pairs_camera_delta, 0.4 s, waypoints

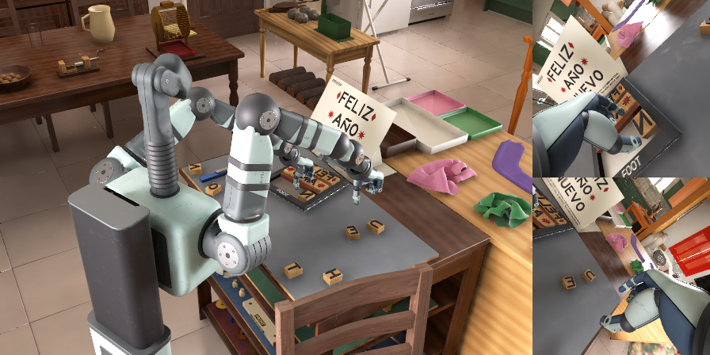R 262 49 1513, 0 83 56, 76 -36 54, 32, tips 12 9 105, 12 70 105, 6 36 62, -8 34 55. L 119 17 1823, 0 84 55, -72 38 -58, 28, tips 13 -11 104, 13 -67 105, 5 -36 62, -8 -34 55. Base. Camera 1108, 0 -83 -55

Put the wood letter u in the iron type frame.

R: position x=+27 y=+23 z=+75 rotation rx=-0.2 ry=+27.3 rz=+18.0 grip=+2 thumb thumb_x=+0 thumb_y=-1 thumb_z=+0 index index_x=+0 index_y=+1 index_z=+0 middle middle_x=+0 middle_y=+0 middle_z=-1 ring ring_x=+0 ring_y=+0 ring_z=+0 | L: position x=-78 y=-37 z=-8 rotation rx=+0.4 ry=-0.3 rz=+0.3 grip=-1 thumb thumb_x=+0 thumb_y=+0 thumb_z=+0 index index_x=+0 index_y=+0 index_z=+0 middle middle_x=+0 middle_y=+0 middle_z=+0 ring ring_x=+0 ring_y=+0 ring_z=+0 | base forward=+0 left=+0 turn_left=+0.1
